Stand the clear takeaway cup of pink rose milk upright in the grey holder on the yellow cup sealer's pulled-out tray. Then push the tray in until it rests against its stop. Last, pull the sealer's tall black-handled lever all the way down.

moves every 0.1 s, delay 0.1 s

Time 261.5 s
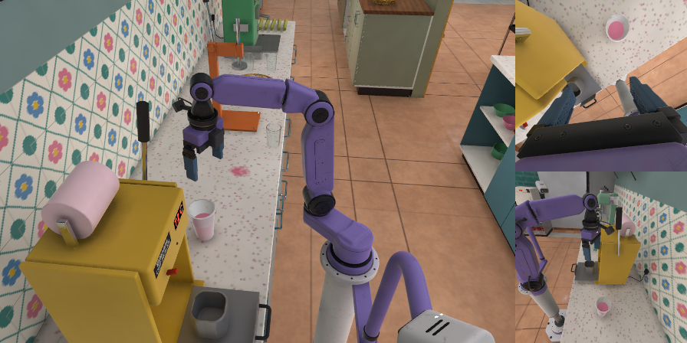C539 R466647434494600504553499585094e534608440

hold
R500506502501501501500
R499516506503502502500
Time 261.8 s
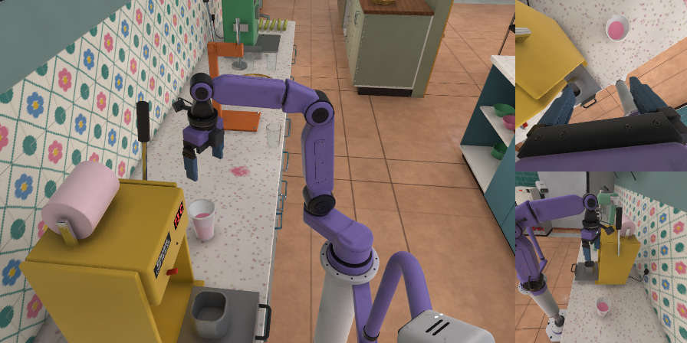C539 R466648434494600505553499585094e535608440

R498528511504504504500
R498539516506505507500
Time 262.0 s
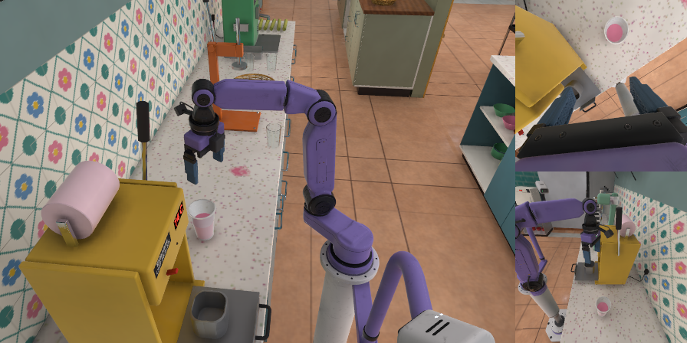C539 R466654437491599509556498583094e537608441

R498545518507506508500
R497547518507506508500
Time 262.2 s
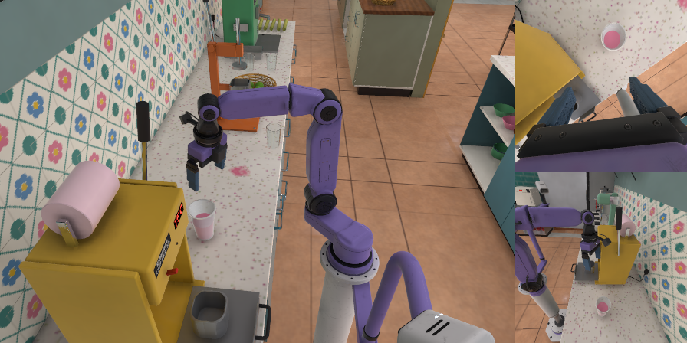C539 R466665441486598515560497580094e541608442

R497547518507506508500
R497547519507506509500
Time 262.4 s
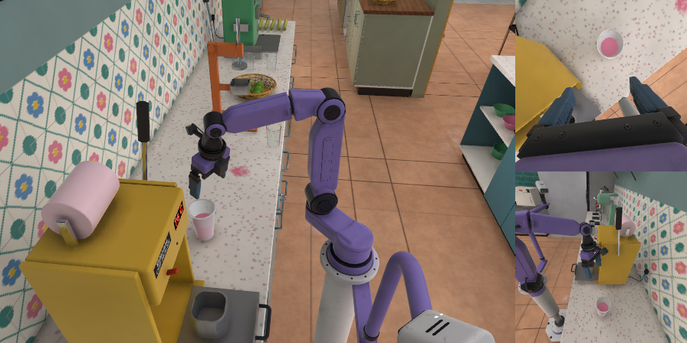C539 R465673444482596519562496578094e541608442

R497546519507506509500
R497546519506506509500
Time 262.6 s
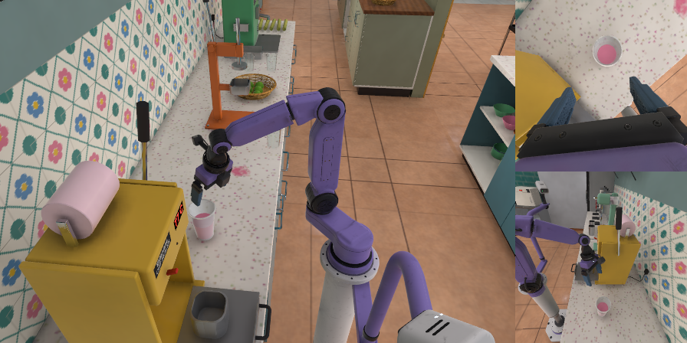C539 R464683448477594526566496575094e541608442

R496546518506506509500
R496545517506505509500
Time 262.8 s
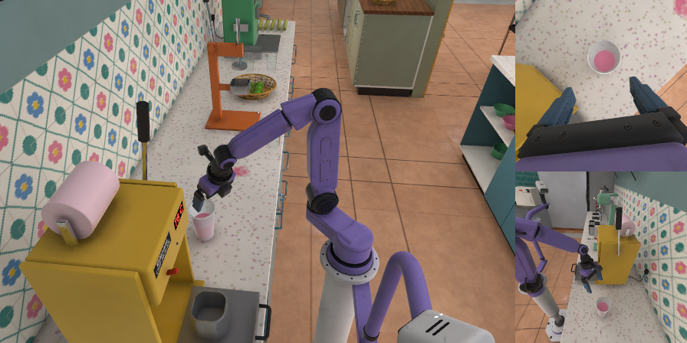C539 R464694453472591531570497571094e539608442

R496539513505504508500
R495529509504503506500
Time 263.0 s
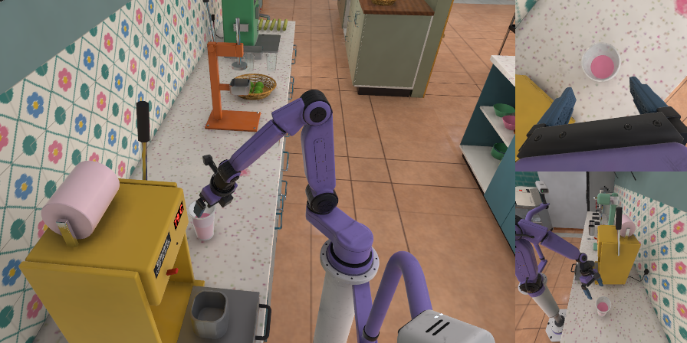C539 R463706457467586537573499568094e530609441

R496517505502502504500
R499506502
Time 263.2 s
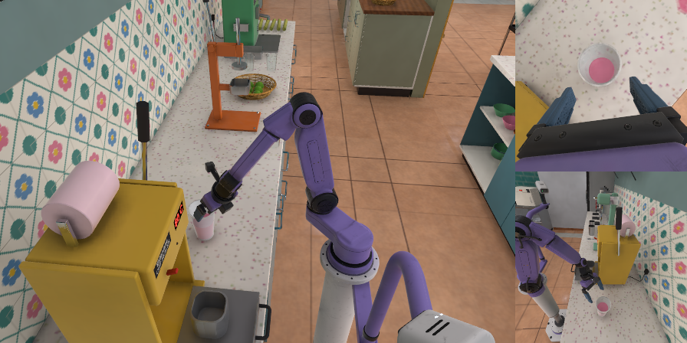C539 R462710458465585539574500567094e526611441

hold
hold
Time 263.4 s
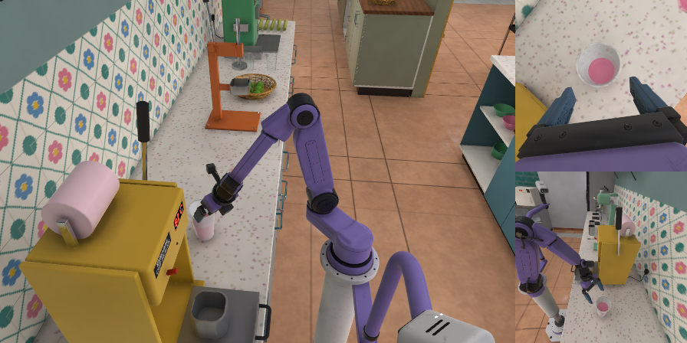C539 R462710458464585539574500567094e526611441

R499501501
R496510504
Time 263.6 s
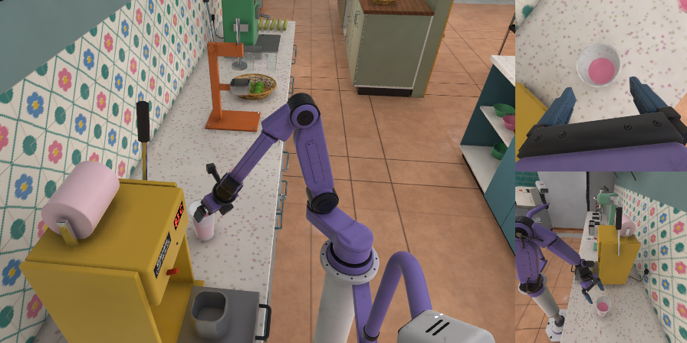C539 R462710458464585539574500567094e526611441

R493519507
R491524510
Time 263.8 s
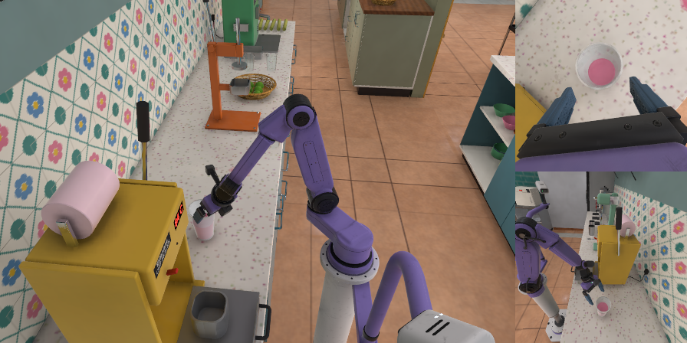C539 R460714460464585540574500567094e521612441

R489525512
R489521512
